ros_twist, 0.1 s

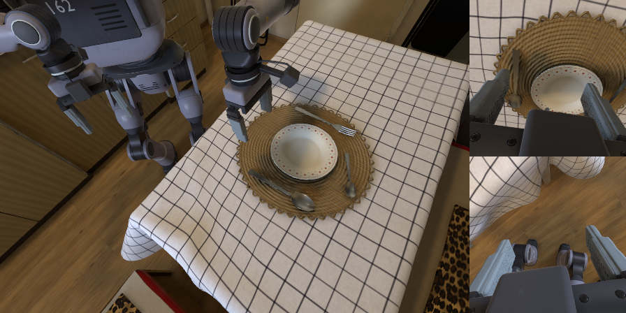R 398 17 149, 24 8 -97, 31 -95 0, 94. L 476 374 139, 12 12 -99, -71 71 0, 94. Camera 787 311 538, -49 0 -87, 16 98 -8

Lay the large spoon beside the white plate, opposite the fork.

finished: true
